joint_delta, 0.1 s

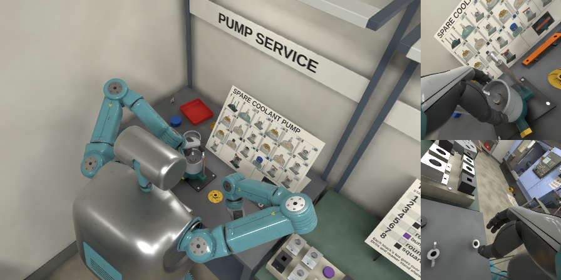R joints 136 43 -129 139 -62 92 37, 287 -268 67, 0 0 -100, -71 -70 0, 44, tips 15 18 125, 24 77 125, 6 77 125. L joints 129 32 -106 135 67 -78 100, 439 77 121, -1 0 -100, -99 13 1, 82, tips 16 0 124, 24 -96 125, 6 -98 125. Torso joints 199. Base. Camera -222 -476 1240, 53 37 -76, 60 -80 3

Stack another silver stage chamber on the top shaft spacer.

R476497494498475489507498t499500500i500498500m500498500 L499500500500500500500485t500481500i499511501m500507500 B500500500
